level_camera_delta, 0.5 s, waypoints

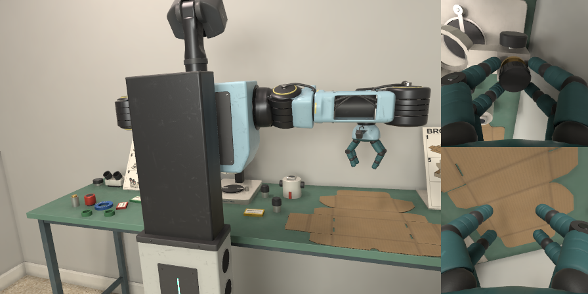R 476 303 1031, 0 100 0, -78 0 62, 50, tips 19 -33 131, 19 33 131, -19 33 131, -19 -32 131. L 57 288 1392, 3 99 10, 26 -11 96, 31, tips 19 24 131, 19 -24 131, -19 -20 131, -19 21 131. Base. Camera 1262, -1 20 98, 100 7 0

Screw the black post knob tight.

R500500500500500500499t500500500i500500500m500500500r500499500 L499500500497377486504t500502500i500498500m500494500r500505500 B500500500
